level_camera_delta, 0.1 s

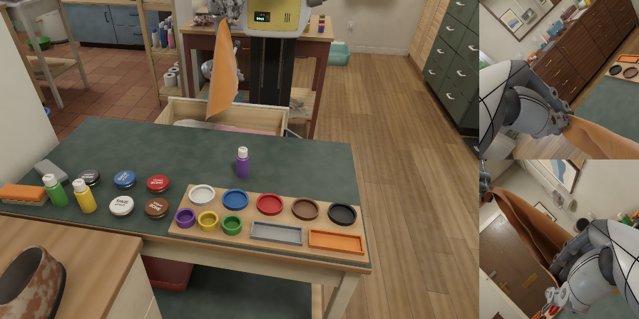R -11 406 908, 58 0 -82, -79 -26 -56, 18, tips 16 33 134, 25 67 136, 6 68 135, -11 65 132. L -26 223 882, 24 97 -10, -80 26 54, 0, tips 19 -52 133, 28 -58 137, 6 -44 131, -11 -51 131. Base. Camera 1376, 0 63 78, 100 0 0

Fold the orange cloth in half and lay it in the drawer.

R496499498500500500492t501504500i500494500m500495500r500494500 L500500500500500500500t503475486i491523490m500502499r500499500 B500500500
